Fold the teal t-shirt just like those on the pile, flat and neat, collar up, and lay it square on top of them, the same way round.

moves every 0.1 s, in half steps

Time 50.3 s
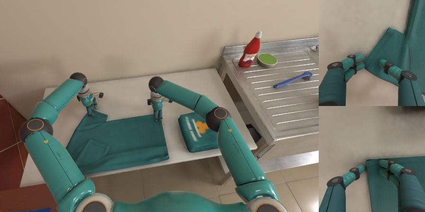C553 R497706390499600500516500401033t500474646i512525646m488525646e555644342 L410705396499600500516500401033t500525645i512475646m488476646e400633323

hold
hold
R500502500 L500502500
R500504500 L500504500
R500506500 L500506500
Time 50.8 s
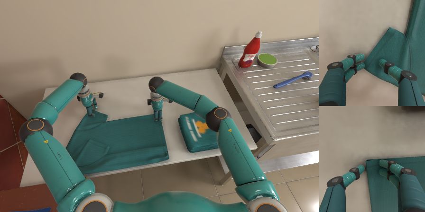C553 R497706390499600500516500401033t500474646i512525646m488525646e555644342 L410705396499600500516500401033t500525645i512475646m488476646e400633323

R500506500 L500506500
L500506500
R500506502 L500506500
L500508500
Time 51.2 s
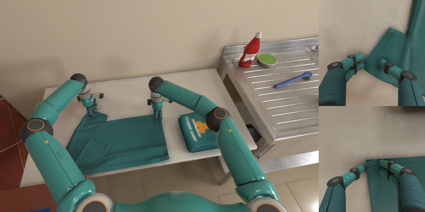C553 R497706390499600500516500401033t500474646i512525646m488524646e555644342 L410706395499600500516500401032t500525645i512475646m488476646e400633323

Rt500502500i500498501m500498501 Lt500498500i500503500m500502500
R500508500t500504499i500498500m500498500 Lt500497500m500503500
Rt500502500 Lt500492498i500506499m500507499
R500506502t500504499i500497499m500497499 Lt500488496i500509497m500510497
Rt500502500i500498500m500497500 Lt500489497i500509498m500509498
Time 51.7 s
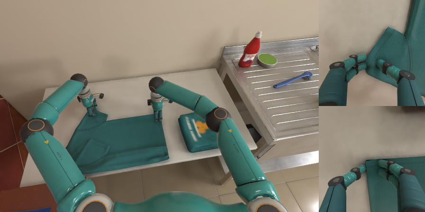C553 R497706389499600500516500401028t500477645i512523646m488522646e555645342 L410706395499600500516500401019t500518643i512481645m488482645e400633323

Ri500499500m500499500 Lt500492498m500507498
Rt500506498i500496499m500496499 L500504500i500504500
R500506502t500511496i500492498m500492498 Lt500499501i500501500m500501500
Rt500511496i500492498m500492498 L498504500t500502502i500499501m500499501
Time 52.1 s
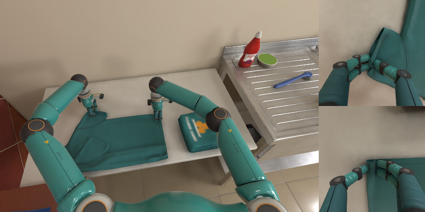C553 R497706390499600500516500401013t500486642i512517644m488516644e555645342 L410707395499600500516500401006t500510642i512487644m488488644e400634323

Ri500494499m500494499 L498506500t500504503m500498502
R500506500t500502500i500497500m500497500 Li500498502
Rt500498502i500500501m500500501 Lt500505502i500498501m500498501
Rt500497503i500502502m500502502 Lt500505502i500498501m500499501
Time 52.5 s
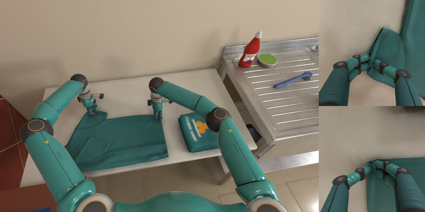C553 R497707389499600500516500401007t500489642i512513644m488513644e555645342 L410707396499600501516501401008t500512642i512486645m488486645e400634323

R498506502t500497502 Lm500499501
Ri500503502m500503502 L500506500t500504502
Rt500497501 Lt500505502i500498501m500498501
Rt500497502i500502502m500502502 Lt500505503i500497501
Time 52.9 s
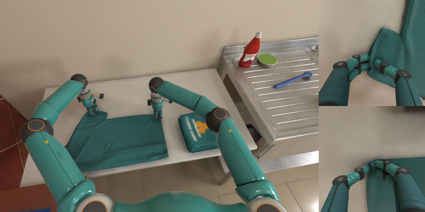C553 R497706390499600500515500401011t500486644i512514645m488513645e555645342 L410706396499600500516501401010t500513643i512486645m488486646e400634323

R500506500t500501500i500501501m500501501 Lt500501501i500501500m500501500
Rt500507498i500498500m500497500 Lt500496500i500505499m500505499
Rt500510496i500495499m500495499 Lt500493498i500507498m500507498
Rt500499501i500500502m500500502 Lt500493498i500507498m500507498
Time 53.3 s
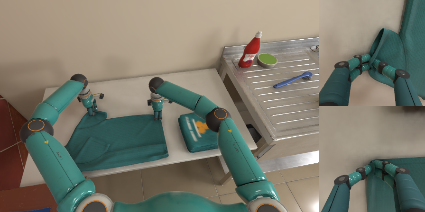C553 R497706389499600500516500401002t500491643i512511644m488510645e555645342 L410707395499600500516500401001t500508642i512490645m488490645e400634323

Rt500498501i500502501m500502501 Lt500494498i500506498m500507498
Rt500503500i500499500m500498500
Rt500509496i500495498m500495498 Lt500498500i500503500m500504499
Ri500495499 Lt500497500m500504499
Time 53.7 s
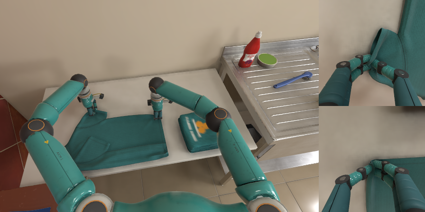C553 R497706390499600500516500401000t500492643i512509644m488509644e555645342 L410707395499600500516500401000t500507642i512492644m488492645e400634323

Rt500507497i500495499m500495498 L498506500t500495499i500504499m500505499
Rt500507497 Lt500494498i500505498m500506498
Rm500495499 Lm500507498
R500506502 Li500505498
Lt500494498
R500508502m500494498
Li500506498
R500506502t500508497 Lm500507497
hold
Lt500493497m500508497
Ri500495499
hold
L498504500500500500500
R500500500504500500500 L498488500502500500500
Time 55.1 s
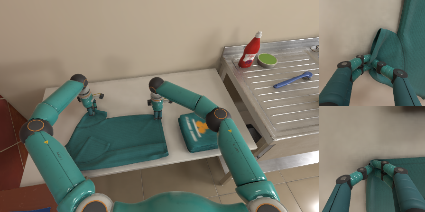C553 R497706389499600501516501401000t500493643i512509645m488509645e555645342 L410706395499600501516501401000t500506643i512493645m488492645e400634323

R500494498506500499500 L500470498504502500500
R500488498508500499500t500508496m500493498 L501458492506502499500
R500484496510500501500i500494498 L501454486506500501500
R501482494510500501500t500508496 L502456482506500501500
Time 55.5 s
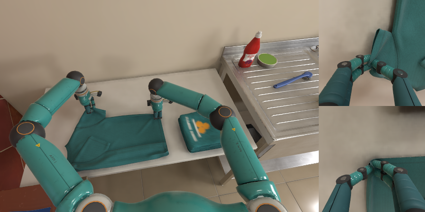C553 R497704389499600508516508402000t500493643i512508645m488508645e558643343 L410697393499600505515505401000t500506643i512493645m488492646e396630319

R501484494510500501500 L504460480506500501500
R501486492510500501500t500509496 L503464474506500501500
R503486490508500501500 L505466469506500499500
R503486490508500503500 L507466465506500499500
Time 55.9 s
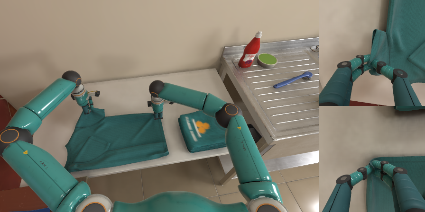C553 R497700387498599515516515402000t500493644i512508645m488508645e563640343 L411689387498599510515510402000t500506643i512493645m488492646e391626311

R501488490508500503500 L506466463506500501500
R501488488508500501500 L506470461506500501500
R501490486510500501500 L506474459504500500500
R503492486510500501500 L506478457504500500500
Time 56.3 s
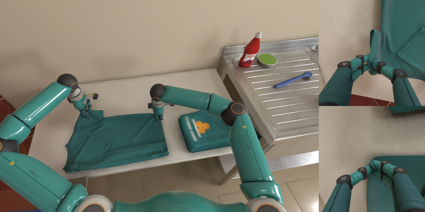C553 R498698385497597522515522404000t500493644i512508645m488508645e568638343 L413683379498599515515515402000t500506643i512493645m488492646e386624302

R503494486508500501500 L508484457506500501500
R503494488508500501500 L508488457506500501500
R503496486508500501500 L506492457506500499500
R503498486510500501500 L506496455506500499500
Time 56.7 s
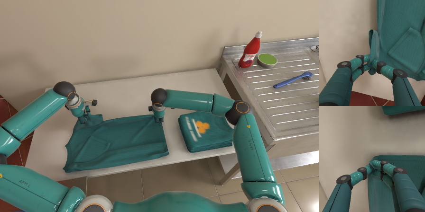C553 R498697382496596529515529406000t500493644i512508645m488508645e572636343 L414680369497598520515521403000t500506643i512493645m488492646e382624292

R503500486510500501500e512490499 L507500453504500502500
R503502486508500503500e512490499 L507504453504500502500
R503502488508500503500 L508508455506500499500
R501502488510500501500 L506512457506500499500
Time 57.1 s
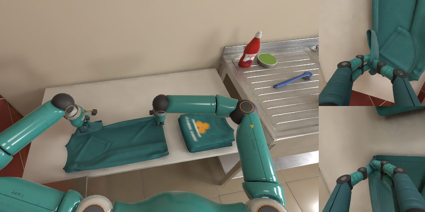C553 R499697379494593536514536408000t500493644i512508645m488508645e575634343 L416681359496597525515525404000t500506643i512493645m488492646e379625282

R499506486510500501500 L506516457504500502500
R501506488508500501500 L506518459506500501500
R503508490508500501500 L506522463506500499500
R503508490510500501500 L505526465504500500500
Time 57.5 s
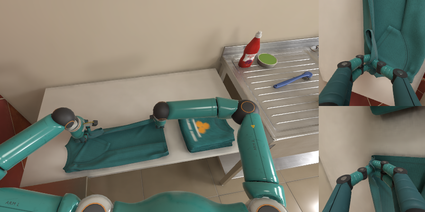C553 R499698376493590543514543411000t500493644i512508645m488508645e576634343 L417686350495596529515530406000t500506643i512493645m488492646e377626273

R501510492510500501500 L505530469506500501500
R501512494510500501500 L503534472506500501500e495512470
R503514494510500501500 L504536476506500499500
R501514494508500501500 L504538481506500499500
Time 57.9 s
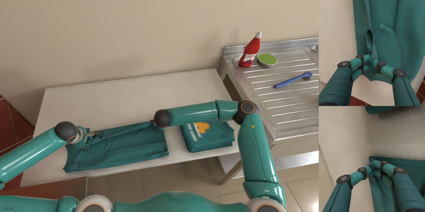C553 R499701375493586550514550415000t500493644i512508645m488508645e577635343 L418693345495594534515534407000t500506643i512493645m488492646e376628267

R501514494508500501500 L502542484506500501500
R500516496510500501500 L503544490506500501500
R500516498510500501500 L501540494506500501500
R500510498 L502524496
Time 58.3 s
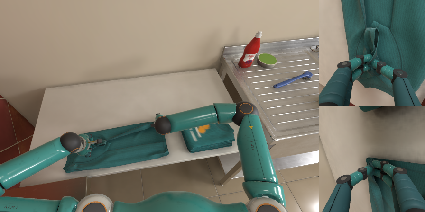C553 R499704374492583555513556418000t500493644i512508645m488508645e577637343 L418702342494592538514539409000t500506643i512493645m488492646e376628265

hold
Rm500493498 L500500500
hold
Ri500494498
Rm500493497
Rt500509496 L500500502
L498500502
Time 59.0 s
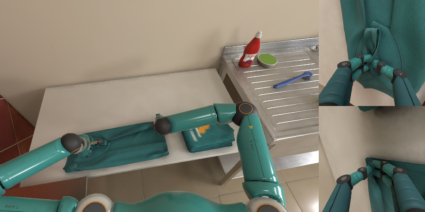C553 R499704374492583555513556418000t500493644i512508645m488508645e577638343 L419702343494592538514539409000t500506643i512493645m488492646e376628265

hold
hold
hold
R502498496500500502500 L500498498496500498500
R501496490 L502498496494500499500
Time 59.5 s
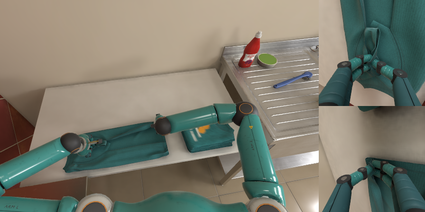C553 R499704374491583555513556418000t500493644i512508645m488508645e577638343 L418702342494593537514537408000t500506643i512493645m488492646e376628265

R503496488496500500500 L502498496492500499500
R503498488492500499500 L502500496490500499500
R501500490486500497500 L502500496490500499500
R501502492481500496500 L501500494490500499500
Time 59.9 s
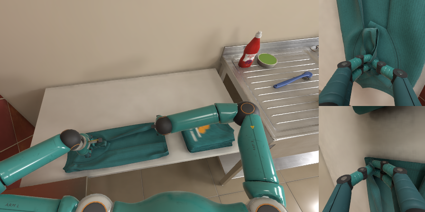C553 R500703371492586550513551415000t500493644i512508645m488508645e578637343 L419702341495595530515531406000t500506643i512493645m488492646e376627267

R501500490476500496500t500505498i500497499m500496499 L501500492488500497500t500497499i500503499m500504498
R503500488470500497500t500497500i500502500m500502500 L501500488484500498500t500504501i500497500m500498500
R503500488467500495500t500485501i500512501m500512501 L503502486484500498500t500515503i500487502m500487501
R503498488467500493500t500491502i500506501m500506501 L502502484484500498500t500510503i500492502m500493501
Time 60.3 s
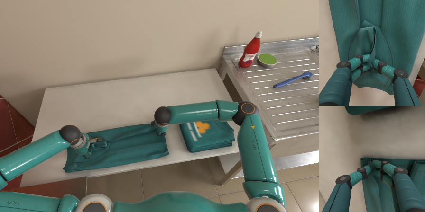C553 R500704368495595531515531406005t500489644i512511645m488511646e577637343 L419702338497598520515520403005t500511644i512490645m488489646e376627270

R502500482467500495500t500487501i500511501m500512501 L502502480482500498500t500514502i500487501m500487501
R504502480467500495500t500493501e488504501 L502502478482500498500t500508500i500492500m500492500
R504502478469500495500t500495500m500506500e486506501 L504502478482500498500m500494500
R502500476474500497500e490506501 L504500476484500498500
